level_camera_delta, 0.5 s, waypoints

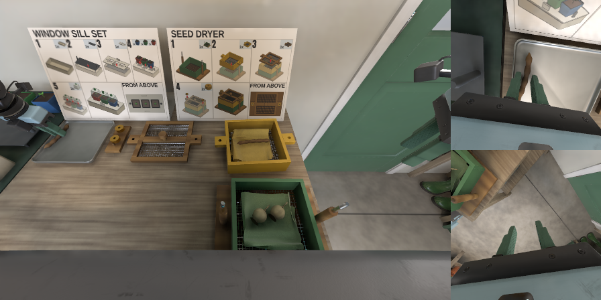R 375 262 188, 0 100 0, 52 0 86, 40. L -602 425 389, 1 98 19, 99 0 -10, 21. Base. Head 0 54. Camera 448, 0 81 59, 100 0 0

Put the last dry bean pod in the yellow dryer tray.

R499500501501499501500 L500503501500500500494 B500500500
